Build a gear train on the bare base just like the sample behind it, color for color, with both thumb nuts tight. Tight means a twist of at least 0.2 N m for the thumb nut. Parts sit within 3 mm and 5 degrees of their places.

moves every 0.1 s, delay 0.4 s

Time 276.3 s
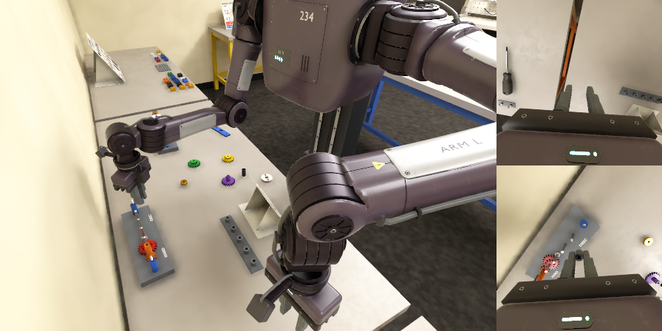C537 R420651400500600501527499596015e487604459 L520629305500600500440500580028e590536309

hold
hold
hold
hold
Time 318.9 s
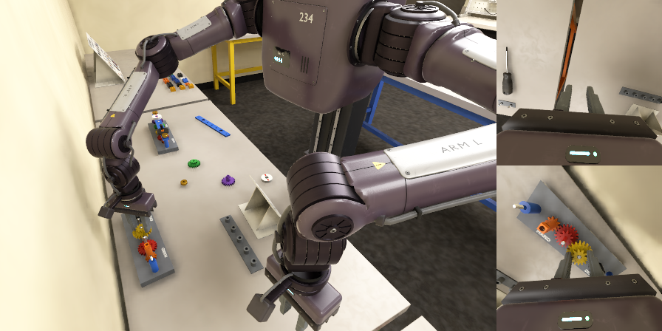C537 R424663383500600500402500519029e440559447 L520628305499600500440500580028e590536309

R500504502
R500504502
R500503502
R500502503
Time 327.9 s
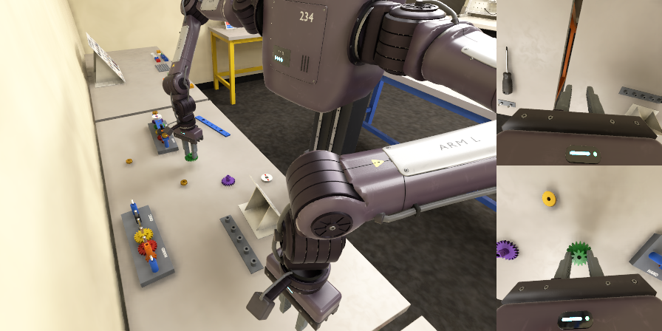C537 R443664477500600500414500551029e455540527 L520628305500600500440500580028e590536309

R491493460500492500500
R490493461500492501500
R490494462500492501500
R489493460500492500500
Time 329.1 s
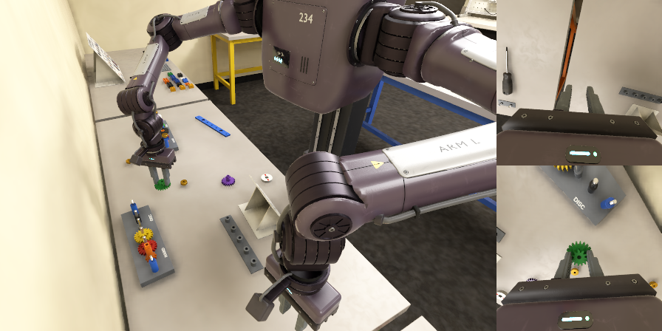C537 R429656425500600500402500519029e436553490 L520628305500600500440500580028e590536309

R492501469
R493502476
R494501481
R496501486
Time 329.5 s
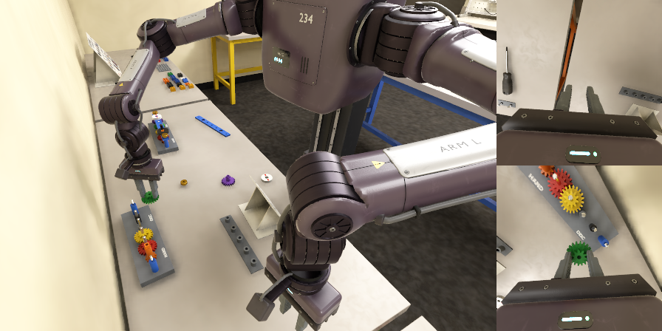C537 R423653404500600500400500508029e434554469 L520628305500600500440500580028e590536309

R498500490
R499499496
hold
hold
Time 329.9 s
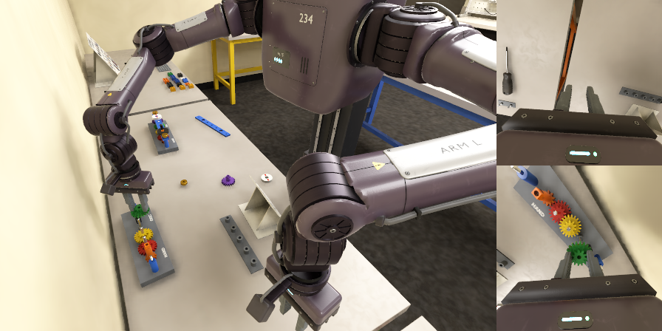C537 R420654393500600500400500508029e435555458 L520628305499600500440500580028e590536309

hold
hold
hold
hold
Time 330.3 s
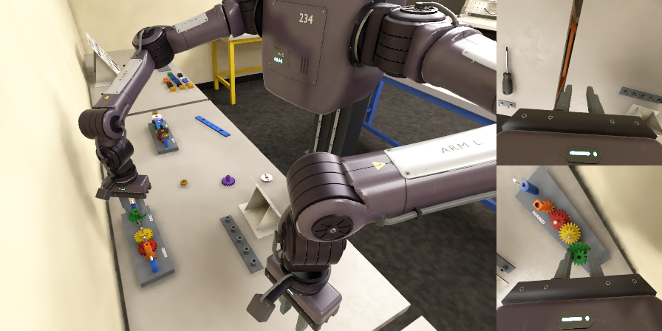C537 R419654391500600500400500508029e436555457 L520628305499600500440500580028e590536309

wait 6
R500500502
R500500503
hold
hold
hold
R500500501
R500502501
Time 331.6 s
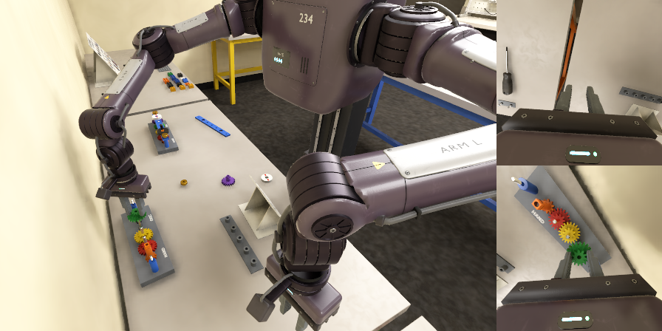C537 R419655392500600500400500508029e436555457 L520628305499600500440500580028e590536309

R501504501
R501504501
R501503501
R501502502
R501501502
R500501501
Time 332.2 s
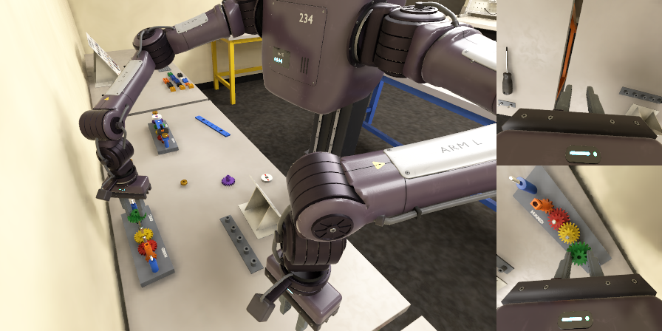C537 R419656391500600500400500508029e436555457 L520628305499600500440500580028e590536309

R500501501
R501501501
R500501501
R500501502
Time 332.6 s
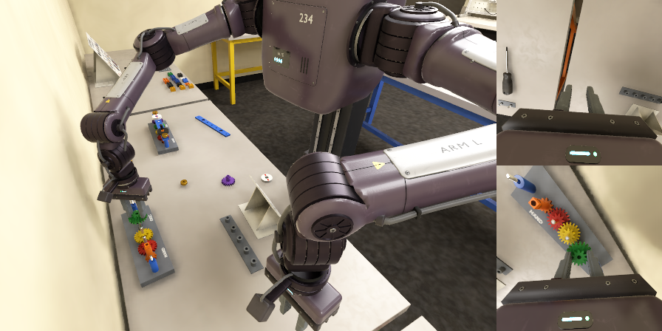C537 R419657392500600500400500508029e436556456 L520628305499600500440500580028e590536309

R500501502
R500501502
R501502501
R501503501
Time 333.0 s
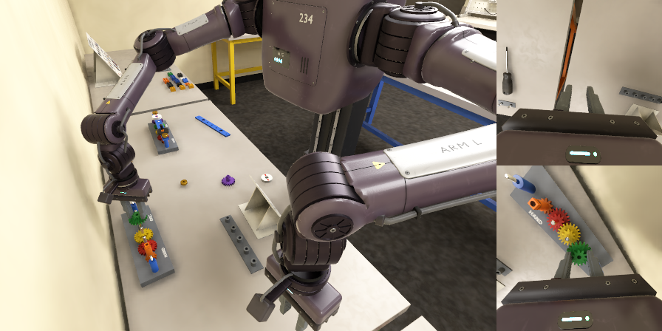C537 R419658391500600500400500508029e437557456 L520628305499600500440500580028e590536309

R501504502
R501504502
R500504501
R500503501
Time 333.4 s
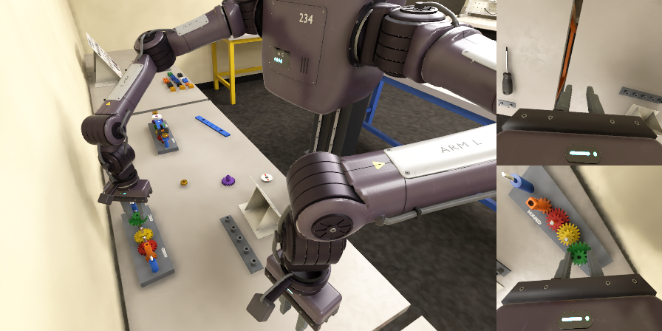C537 R419659391500600500400500508029e437557456 L520628305499600500440500580028e590536309

R501503501
R501504501
R501504502
R501503502
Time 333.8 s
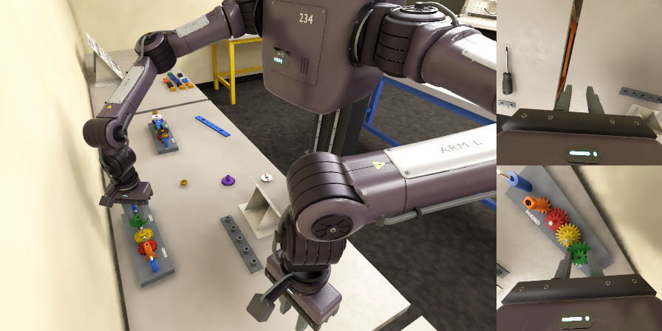C537 R419661391500600500400500508029e437558455 L520628305499600500440500580028e590536309

R500503502
R500503502
R500502502
R501501502
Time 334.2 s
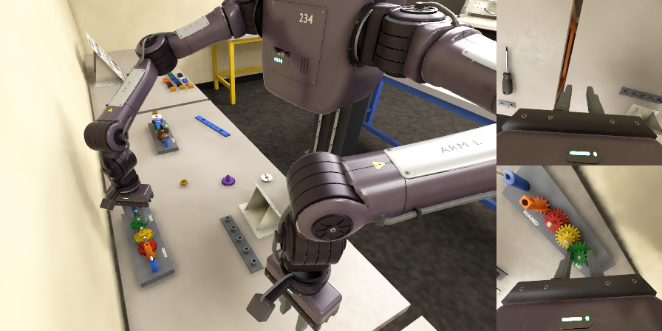C537 R419663391500600500400500508029e438559455 L520628305499600500440500580028e590536309

R501502502
hold
R500501502
R500502502
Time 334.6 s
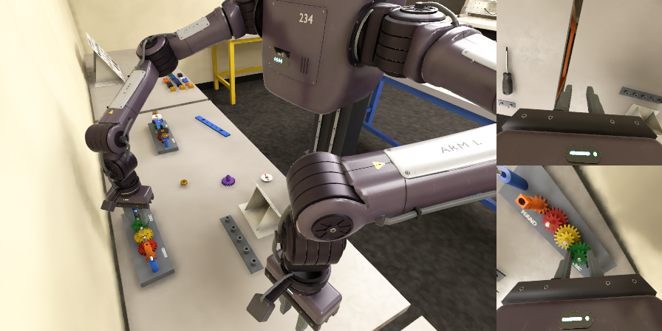C537 R419665391500600500400500508029e438560454 L520628305499600500440500580028e590536309

hold
R500499502
hold
hold
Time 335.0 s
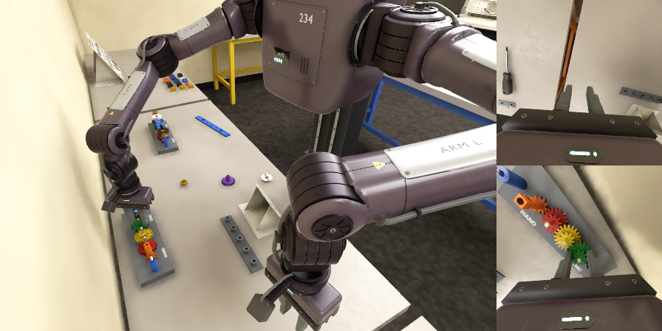C537 R419666391500600500400500508029e438560454 L520628305499600500440500580028e590536309

hold
hold
hold
R501499502500500500515
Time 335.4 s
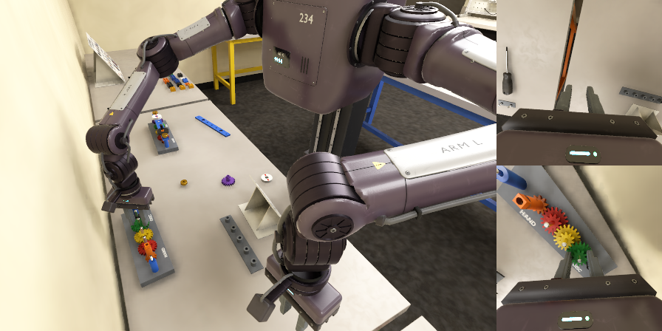C537 R419666391500600500400500508029e438560454 L520629305499600500440500580028e590536309

R501499502500500500506
hold
hold
hold
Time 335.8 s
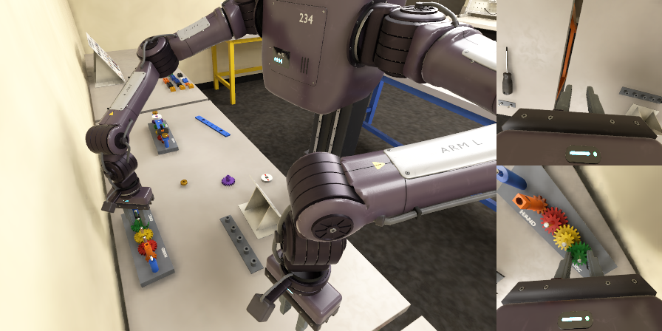C537 R419666391500600500400500508029e438560454 L520628305499600500440500580028e590536309

hold
hold
hold
R500495501
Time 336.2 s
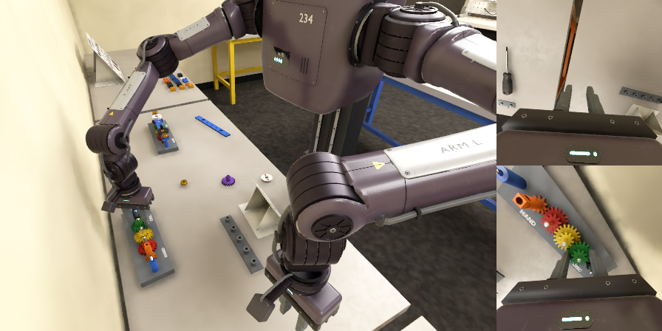C537 R419666392500600500400500508036e438560454 L520628305499600500440500580028e590536309

R501489501
R501483501
R502479503
R507477508500502500500
R515480516500505500500
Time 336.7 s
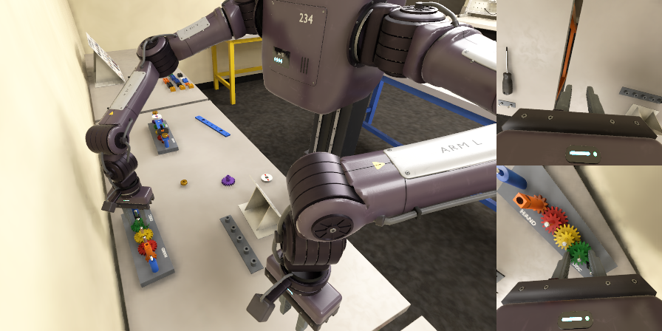C537 R419664391500600500400500508035e438559455 L520628305500600500440500580028e590536309

R523489524500508500500
R529499531500510500500
R532503533500511499500
R532503533500511499500e501502529
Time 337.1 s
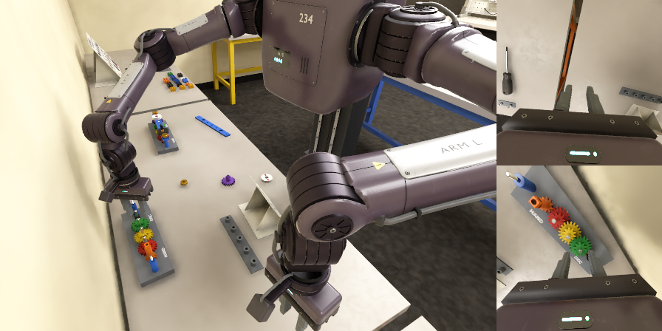C537 R421655393499600500401499510035e435556462 L520629305500600500440500580028e590536309

R532503534500511500500e502501528
R533503534500512500500e503502528
R533504533500511499500
R532504533500510499500
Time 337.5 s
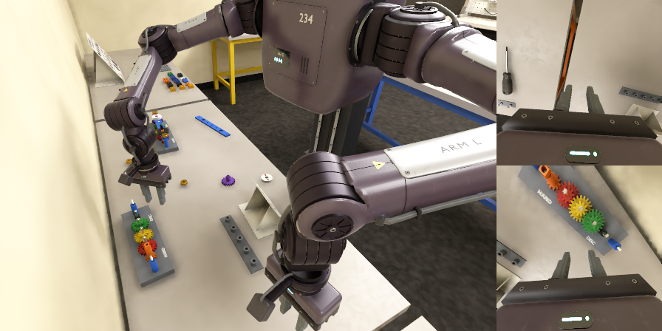C537 R434654406500600500403500526035e435557477 L520628305499600500440500580028e590536309

R532504533500509500500
R532504534500507500500
R532504534500505500500
R532505533500503500500
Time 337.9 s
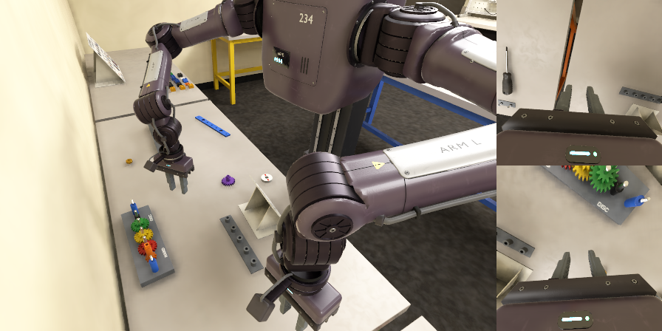C537 R449656421500600500409500542035e437558490 L520628305500600500440500580028e590537309

R531506533e508496521
R531506533
R531507532
R530509531
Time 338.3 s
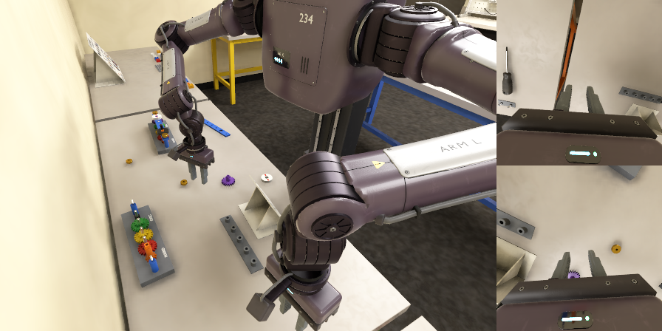C537 R461658434499600500414499551035e440558499 L520628305499600500440500580028e590537309

R522515523
R513523514
R506525507
R502522502
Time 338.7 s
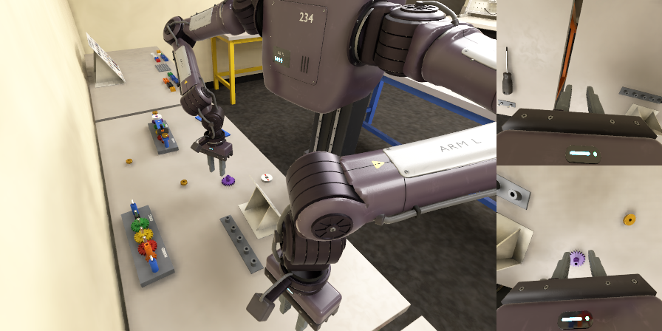C537 R477661449499600500414499551035e446557511 L520628305500600500440500580028e590536309

R500517501
R500511501
R501505501
hold
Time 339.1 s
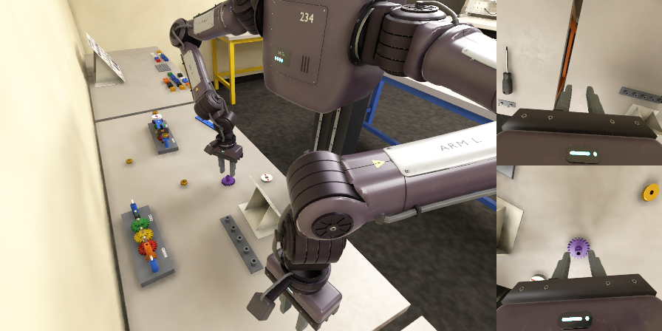C537 R482671455499600500414499551035e448561511 L520628305500600500440500580028e590536309

hold
hold
hold
hold
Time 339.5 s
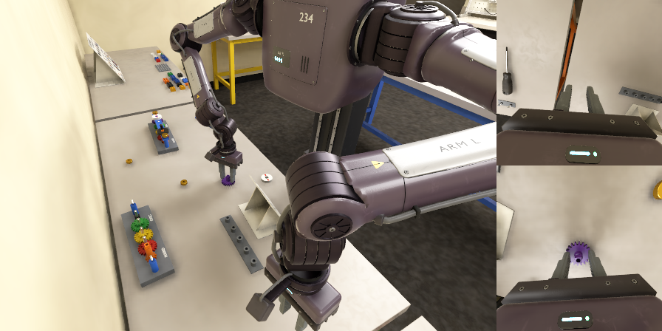C537 R482675455500600500414500551035e448562510 L520628305500600500440500580028e590536309

hold
R501500500500500500491
R502500500500500500465
hold
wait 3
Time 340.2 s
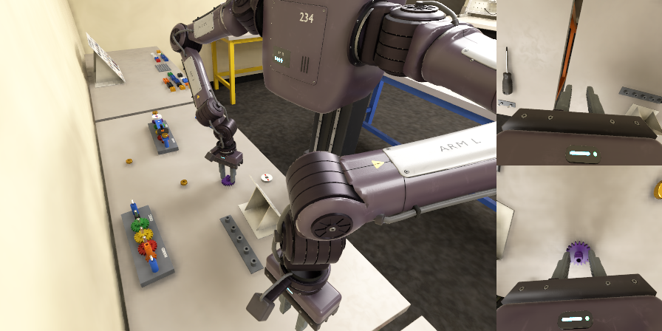C537 R482675455500600500414500551035e448562510 L520628305500600500440500580028e590536309

hold
hold
hold
R500495501e497497499
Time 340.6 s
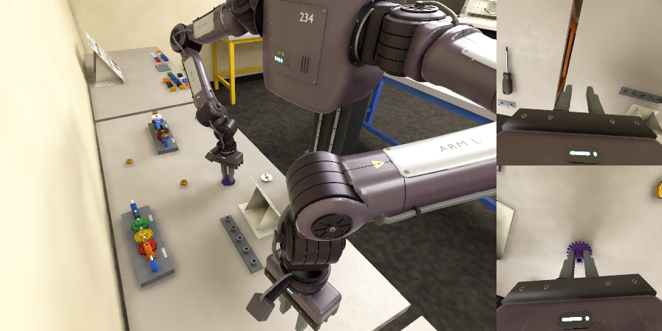C537 R482675455500600500414500551016e448562510 L520628305500600500440500580028e590536309

R500489501e497494500
R500484500
R499480499500501500500
R493479494500503500500
R485481487500504500500
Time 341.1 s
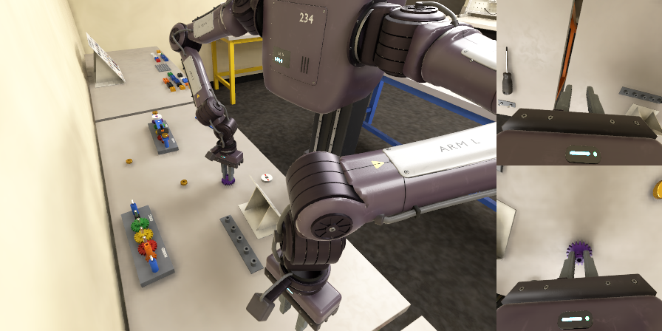C537 R482673455500600500414500551016e447561511 L520628305500600500440500580028e590537309

R476485480500506500500
R470489475500509500500
R468491474500510500500
R468492474500509500500e489500479
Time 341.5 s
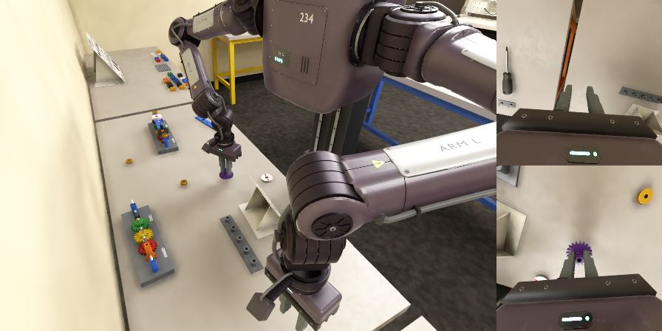C537 R479664452499600500416500555016e446558511 L520628305499600500440500580028e590536309

R468492474500509500500e489499478
R468492473500509500500
R468491473500509500500
R468491473500510501500
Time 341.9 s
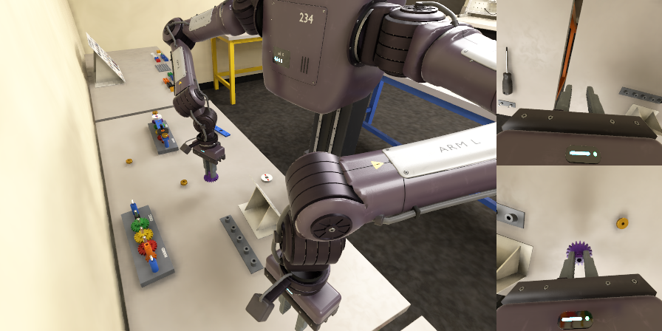C537 R466660442500600500424500564016e444558506 L520629305500600500440500580028e590536309

R467491473500510501500
R467491473500509500500
R467491474500509500500
R468492474500509501500e494497474
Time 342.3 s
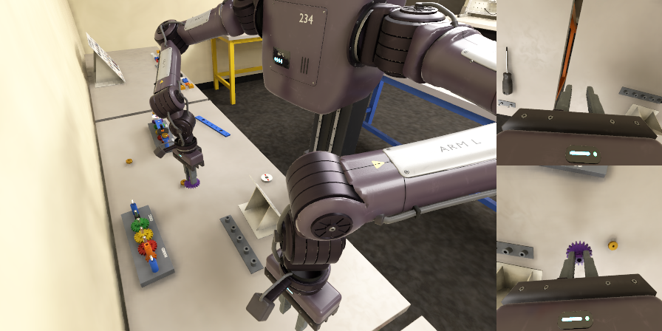C537 R450656428500600500435500576016e439558495 L520628305500600500440500580028e590537309

R468494474499508501500e495497472
R468496475499506500500e497499471
R471498477500503500500e498500471
R475501479500501501500
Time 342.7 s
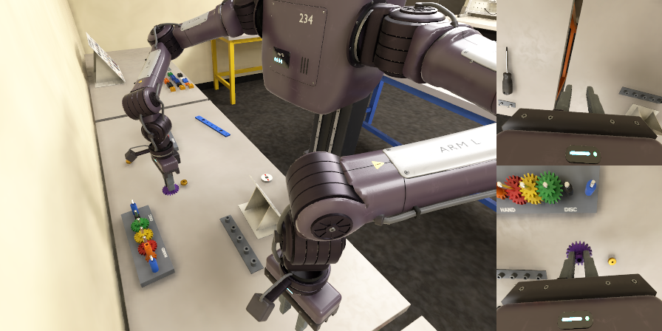C537 R434653416500600500447499585016e436558485 L520628305500600500440500580028e590537309

R479503483
R483502486
R487501490
R491500494
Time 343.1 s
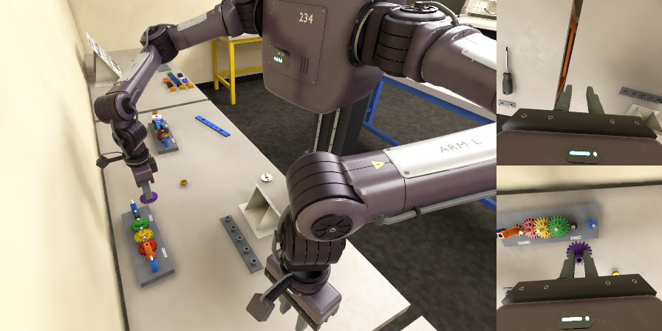C537 R421652405500600501452499588016e435558473 L520629305500600500440500580028e590537309

R496500498
hold
hold
hold
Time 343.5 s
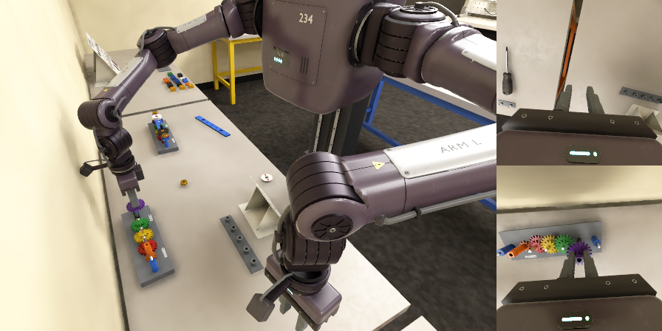C537 R415653399499600500452499588016e435558466 L520628305499600500440500580028e590536309

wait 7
R501500501
R501502501
R500504501
R500504502
R500504502
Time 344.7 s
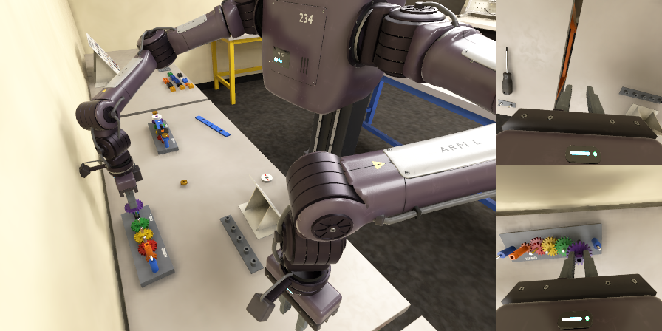C537 R414653399499600500452499588016e435558465 L520628305500600500440500580028e590536309

R500503501
R501503501
hold
R501501501
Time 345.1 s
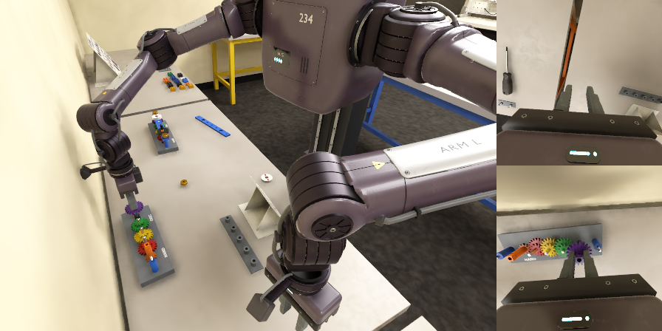C537 R414655399499600500452499588016e436559465 L520628305500600500440500580028e590536309

R501501501
R501501501
R501501501
R501502501
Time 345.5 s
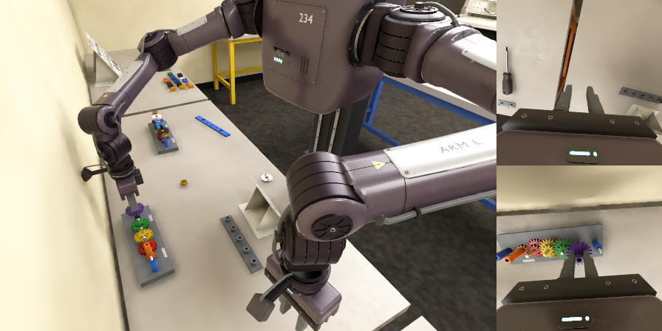C537 R414657399499600500452499588016e436559465 L520628305500600500440500580028e590536309

R500502502
R500501502
R500501501
R501502501
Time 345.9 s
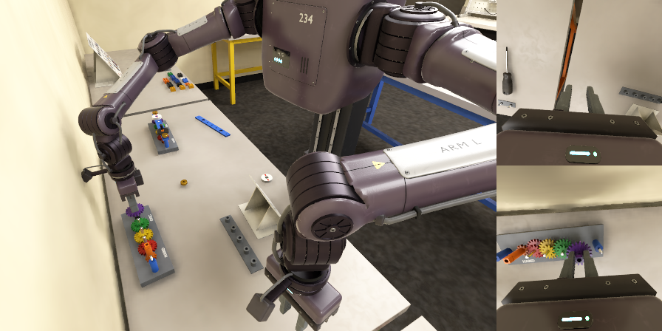C537 R415658399499600500452499588016e436560464 L520628305500600500440500580028e590536309

R501503501
R501503501
R501503501
R500503502
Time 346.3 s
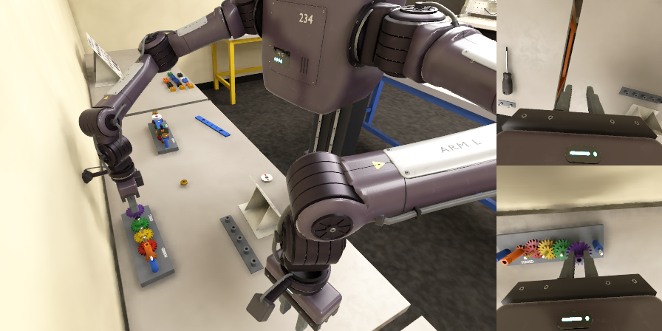C537 R414659399499600500452499588016e436560464 L520628305500600500440500580028e590536309

R500503502
R501503501
R501502501
R501501502
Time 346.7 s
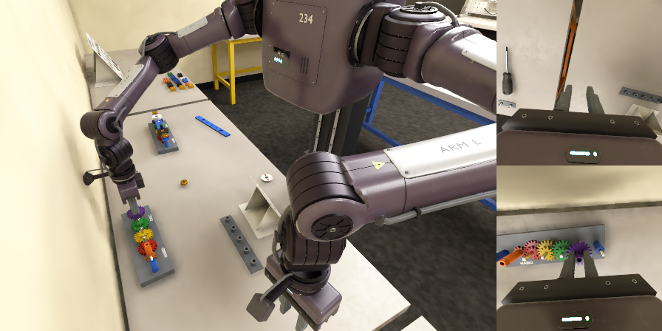C537 R415660399499600500452499588016e437561464 L520628305500600500440500580028e590536309

R501501502
R500501501
R500502501
hold
